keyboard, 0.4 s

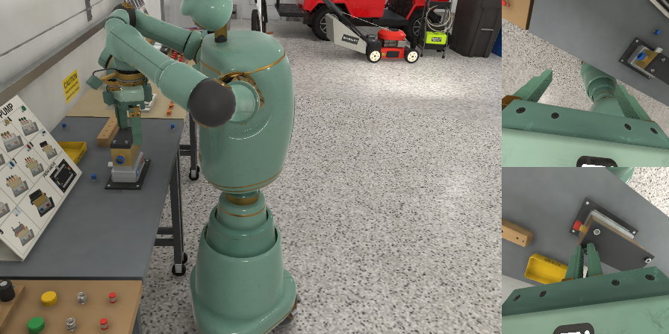R -390 560 1260, 1 100 1, 70 0 -72, 9. L -268 445 968, 0 100 0, -30 0 95, 110. Base. Camera 1567, 2 49 87, 100 -4 0

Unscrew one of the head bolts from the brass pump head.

R> a1 r1 w1 x3
